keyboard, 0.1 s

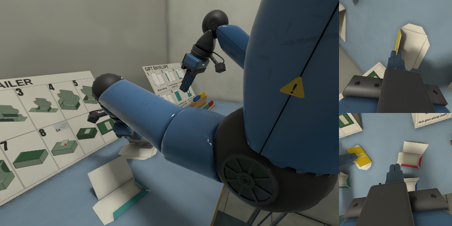R 55 118 581, -37 89 26, 59 0 81, 0. L -118 260 471, 9 84 54, -12 55 -83, 0. Base. Camera 321, -1 35 94, 100 2 0

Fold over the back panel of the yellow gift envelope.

R> z5 L> d1 r4 w5 k5 j1
